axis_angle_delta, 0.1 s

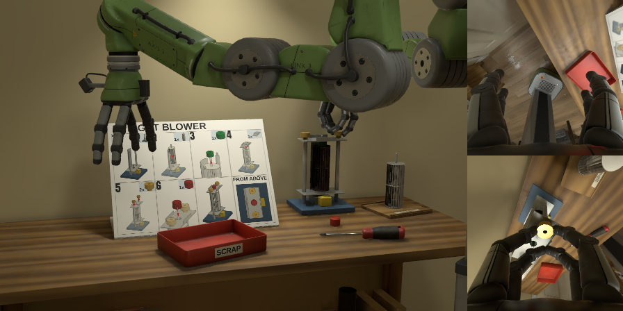R 540 -452 1080, 1 14 -99, -100 2 -1, 20, tips 18 -17 147, 18 18 147, -18 5 142, -18 -5 142. L 517 279 1113, 0 0 -100, 45 -89 0, 126, tips 18 74 147, 18 -74 147, -18 -74 147, -18 74 147. Base. Camera -372 916 1298, 68 -71 -18, -72 -69 0

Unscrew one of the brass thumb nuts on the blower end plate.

right position: -0.9 -0.2 0.0; rotation: 0.00 0.01 1.00 29.5; gripper: 0.5; thumb: 0.0 2.9 -1.5; index: 0.0 -4.0 -2.3; middle: 0.0 -2.5 -1.6; ring: 0.0 2.5 -1.6
left position: 0.0 0.0 0.0
base: 0.0 0.0 0.0
